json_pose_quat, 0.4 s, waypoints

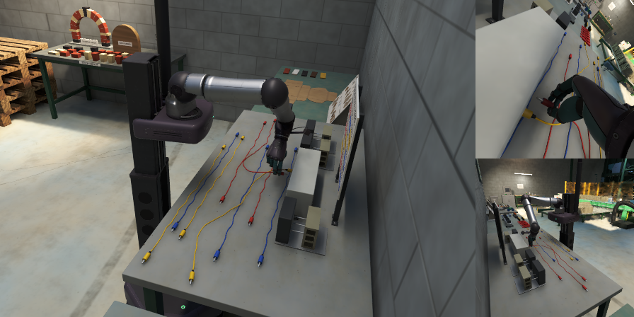R 452 70 53, 0 0 -100, -20 -98 0, 8, tips 15 33 125, 23 57 126, 6 55 125, -10 42 56, -22 42 51. Base. Camera 400 -1215 855, -9 86 -51, 99 13 5
{"arm": {"position": [0.452, 0.070, 0.053], "rotation": [0.000, -0.995, 0.102, 0.000], "gripper": 0.008, "thumb": [0.015, 0.033, 0.125], "index": [0.023, 0.057, 0.126], "middle": [0.006, 0.055, 0.125], "ring": [-0.010, 0.042, 0.056], "little": [-0.022, 0.042, 0.051]}, "base": [0.000, 0.000, 0.000]}

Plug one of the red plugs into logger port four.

{"arm": {"position": [0.478, 0.065, 0.052], "rotation": [0.001, -0.994, 0.105, -0.002], "gripper": 0.000, "thumb": [0.017, 0.053, 0.118], "index": [0.022, 0.048, 0.122], "middle": [0.005, 0.047, 0.121]}}
